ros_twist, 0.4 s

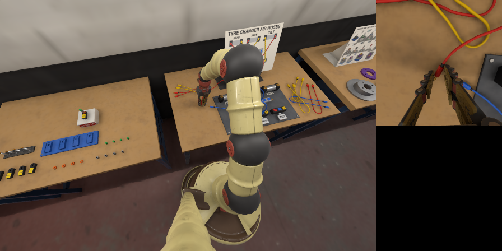R 622 203 39, -2 -2 -100, 54 -84 0, 25. Base. Camera 40 206 867, 41 7 -91, 18 -98 0

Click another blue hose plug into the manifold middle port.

twist: {linear: {x: -0.001, y: -0.001, z: 0.048}, angular: {x: 0.00, y: 0.00, z: 0.00}}
gripper: {position: 0.025}
cmd_vel: {linear: {x: 0.000, y: 0.000}, angular: {z: 0.000}}
